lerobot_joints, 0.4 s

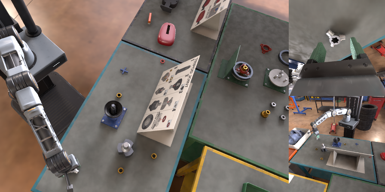R joints 18 73 37 0 70 -1, 668 -196 57, 0 0 -100, -29 -96 0, 70. Torso joints 524. Base. Camera 951 -136 1150, -23 38 -90, 74 66 9
{"j1.pos": 17.9, "j2.pos": 73.0, "j3.pos": 36.9, "j4.pos": 0.1, "j5.pos": 70.0, "j6.pos": -1.3, "grip.pos": 75, "t1.pos": 524.3, "forward.pos": 0.0, "left.pos": 0.0, "turn_left.pos": 0.0}

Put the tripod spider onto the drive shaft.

{"j1.pos": 18.0, "j2.pos": 76.6, "j3.pos": 35.2, "j4.pos": 0.2, "j5.pos": 68.2, "j6.pos": -1.4, "grip.pos": 68, "t1.pos": 524.3, "forward.pos": 0.0, "left.pos": 0.0, "turn_left.pos": 0.0}
